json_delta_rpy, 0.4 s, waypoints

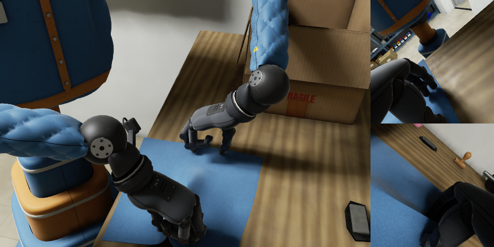R 545 111 18, 0 0 -100, 75 66 0, 30, tips 16 21 124, 25 67 124, 6 68 125, -13 40 67. L 400 278 21, -1 -1 -100, 75 66 -2, 46, tips 17 -14 124, 26 -78 124, 6 -75 124, -13 -40 67. Camera 878 -73 560, -67 41 -63, 52 85 0

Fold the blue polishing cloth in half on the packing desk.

{"right": {"position": {"x": 0.5, "y": -0.2, "z": -2.8}, "rotation": {"roll": 0.1, "pitch": -0.2, "yaw": 0.0}, "grip": 0.25, "thumb": {"thumb_x": 1.2, "thumb_y": 6.1, "thumb_z": -1.1}, "index": {"index_x": 0.1, "index_y": 0.1, "index_z": -0.1}, "middle": {"middle_x": 0.0, "middle_y": -0.2, "middle_z": -0.1}, "ring": {"ring_x": -0.1, "ring_y": 0.0, "ring_z": 0.1}}, "left": {"position": {"x": -4.1, "y": -12.2, "z": 4.2}, "rotation": {"roll": 0.4, "pitch": -0.2, "yaw": 2.5}, "grip": 0.84, "thumb": {"thumb_x": 0.0, "thumb_y": 16.3, "thumb_z": -0.1}, "index": {"index_x": 1.3, "index_y": -16.9, "index_z": -0.1}, "middle": {"middle_x": 0.0, "middle_y": -20.6, "middle_z": 0.1}, "ring": {"ring_x": 0.0, "ring_y": 0.0, "ring_z": 0.1}}}
